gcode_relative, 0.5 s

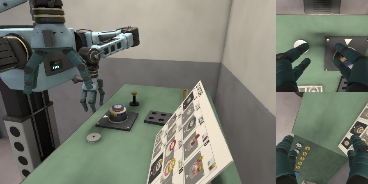R 338 -308 321, 0 0 -100, 88 47 0, 112, tips 19 -66 131, 19 66 131, -19 66 131, -19 -66 131. L 250 -5 117, 0 0 -100, 0 100 0, 51, tips 19 33 131, 19 -33 131, -19 -33 131, -19 34 131. Base. Camera 616 -654 451, -23 91 -35, 97 25 0

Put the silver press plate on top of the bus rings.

T1 G91 G1 X2.2 Y3.6 Z0.2 A-0.2 B0.1 C0.0 S111.7
T2 G91 G1 X1.8 Y2.7 Z-0.3 A-0.1 B0.1 C0.0 S51.1
M100 (base) -22.5 -28.1 -0.2
